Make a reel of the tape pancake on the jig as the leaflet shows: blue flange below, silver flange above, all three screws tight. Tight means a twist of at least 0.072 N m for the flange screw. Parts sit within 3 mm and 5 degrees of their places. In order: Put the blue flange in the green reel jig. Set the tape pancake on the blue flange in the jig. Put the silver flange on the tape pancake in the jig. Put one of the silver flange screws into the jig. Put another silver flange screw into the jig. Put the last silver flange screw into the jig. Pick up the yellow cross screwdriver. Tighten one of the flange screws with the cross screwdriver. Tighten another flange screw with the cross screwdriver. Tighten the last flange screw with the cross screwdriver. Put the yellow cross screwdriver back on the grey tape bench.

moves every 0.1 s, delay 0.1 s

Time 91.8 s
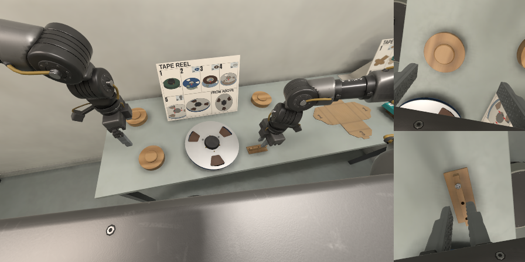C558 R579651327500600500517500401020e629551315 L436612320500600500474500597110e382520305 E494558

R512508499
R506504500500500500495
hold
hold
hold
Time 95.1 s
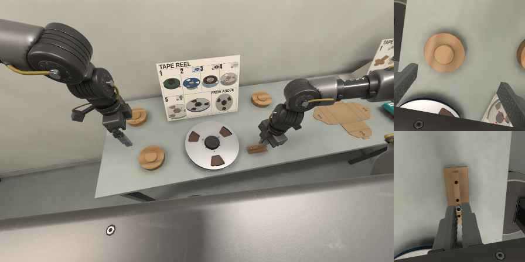C558 R576649325500600500536500407008e629550315 L436612320500600500474500597110e382519305 E494558

R478498495500482500500e481497517
R479499496500481501500
R480499496500480501500
R481499494500480500500
R481498495500481500500
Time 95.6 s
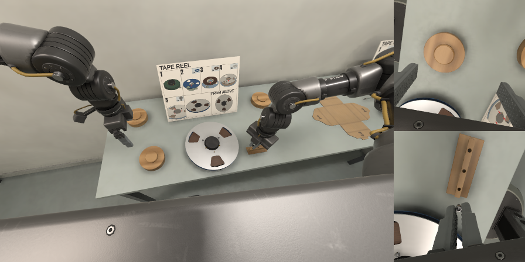C558 R565649322500600500564500423008e619551322 L436614320500600500474500597110e382521305 E494558

R480499495500481500500
R480499495500480500500e478498513
R481499495500480500500 Le500502497
R481499496500480500500
R481500496500480500500
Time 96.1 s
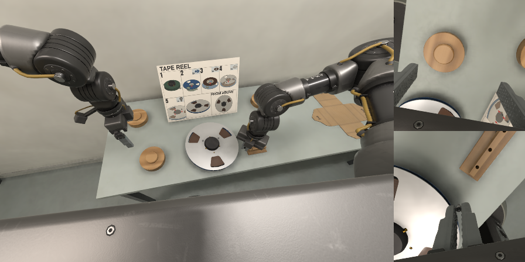C558 R555649320500600500587500451008e608550329 L436614320500600500474500597110e382520306 E494558

R481497497500480500500
R482500496500481500500e477498510
R481500496500481500500
R481499497500481500500
R480498498500480500500
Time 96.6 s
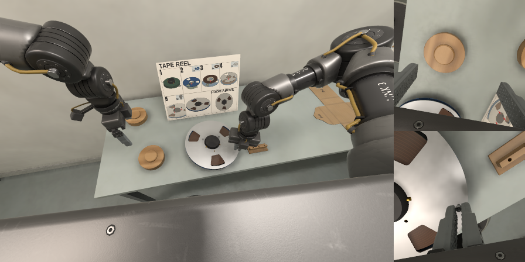C558 R545646318500600500599500484008e597549334 L436611320500600500474500597110e382519305 E494558

R481500498500480500500
R481500498500480500500
R480500499500481500500
R479500499500481500500
R480500499500481501500
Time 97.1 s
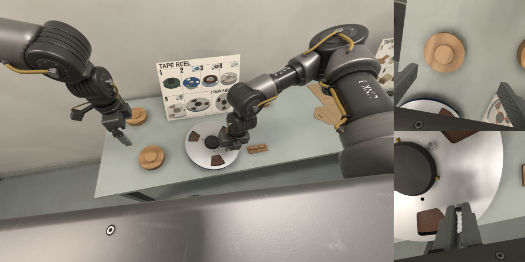C558 R535646317500600500598500520008e585549338 L436611320500600500474500597110e382519305 E494558

R481500500500482501500
R482500501500484500500
R482501501500485500500
R483503502500487500500e481499503
R486505502500489500500
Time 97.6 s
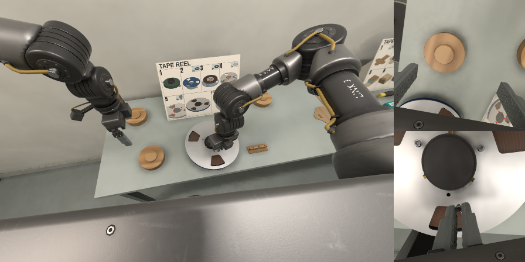C558 R525646317500600500588500548008e575550340 L436611320500600500474500597110e382519305 E494558

R491506501500492500500
R496507500500495500500
R499507500
R500506500
hold
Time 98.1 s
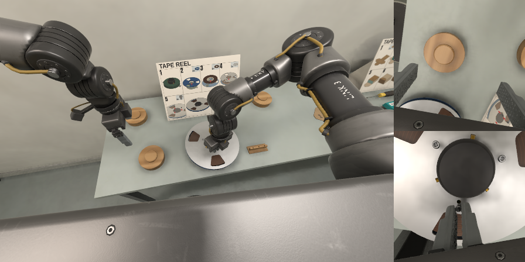C558 R522650318500600500582500557008e570552340 L436611320500600500474500597110e382519305 E494558

R500501500
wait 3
R500501499
R500502499
R500503499
R500503500
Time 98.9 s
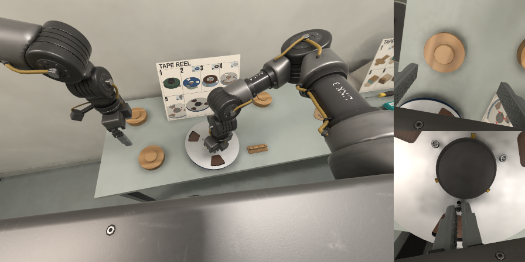C558 R522651318500600500582500557008e570553340 L436611320500600500474500597110e382519305 E494558

R500503500
R500503500
R500503500
R500503500
R500502499
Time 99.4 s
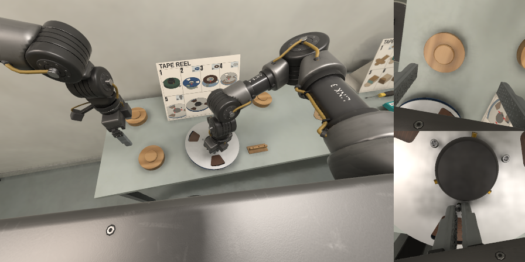C558 R522652318500600500582500557008e570554340 L436611320500600500474500597110e382519305 E494558

R501502499
hold
R500501500
hold
hold
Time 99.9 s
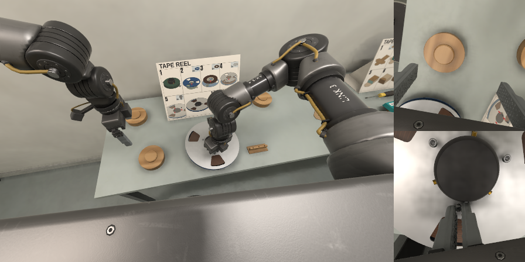C558 R522653318500600500582500557008e570555340 L436611320500600500474500597110e382519305 E494558

hold
hold
hold
R500499500500507500500
R500499499500513500500
R499499499500516500500
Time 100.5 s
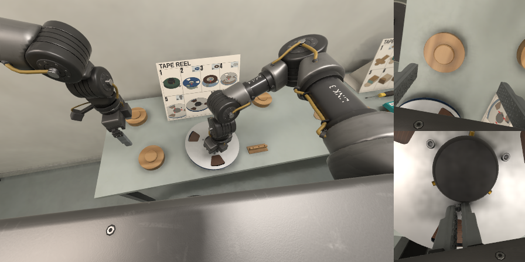C558 R522654318500600500586500551008e570555340 L436611320500600500474500597110e382519304 E494558

R499499499500516500500
R499500499500517500500
R499500499500517500500
R499500499500517500500
R499500499500517500500
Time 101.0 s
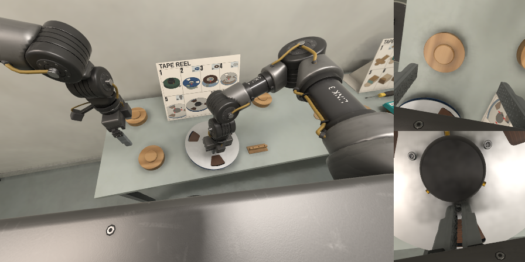C558 R521654317500600500597500524008e570557340 L436611320500600500474500597110e382519304 E494558

R499500500500516500500
R499500500500516500500
R499500500500516500500
R499500500500516500500e500500500
R499500500500516500500
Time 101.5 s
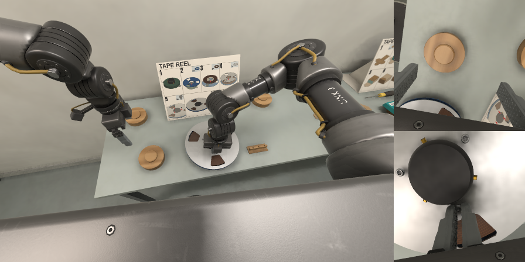C558 R521654317500600500600500495008e570558340 L436611320500600500474500597110e382519305 E494558

R499500500500516500500
R499500500500510500500
hold
hold
R500500500500500501515
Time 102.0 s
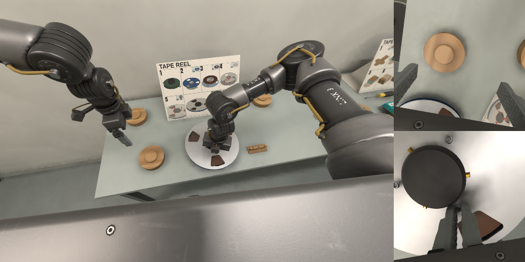C558 R521654317500600500597499477008e570558340 L436612320500600500474500597110e382520305 E494558

R500500500500500501505
R500500500500500500500
hold
hold
hold
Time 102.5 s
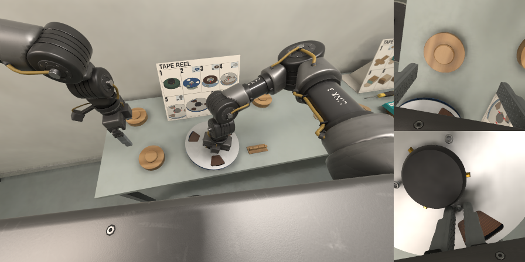C558 R521654317500600500597500477013e570559340 L436612320500600500474500597110e382520305 E494558

R500494500
R500488500
R500484500500501500504
R501482499500503500508
R506481500500507500500e507481501
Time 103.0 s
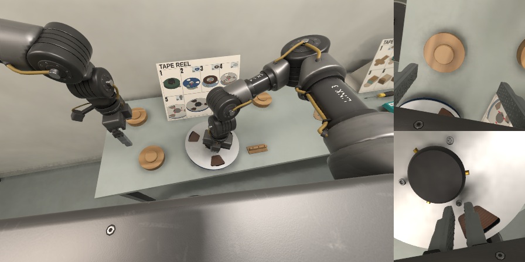C558 R521649318500600500597500476021e571555340 L436612320500600500474500597110e382520305 E494558

R513481502500512500508
R525482504500517500500
R535482505500519500508
R542485506500519500500
R544487506500520500505
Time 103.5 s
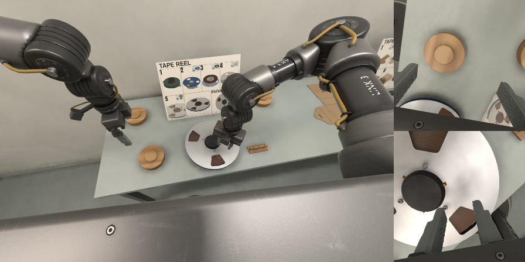C558 R532639319500600500588500452037e582546339 L437611320500600500474500597110e382519304 E494558

R541489507499520500500
R537490506499520500500e541489483
R534490506500520499500
R533490506500520499505
R533491506500520500500
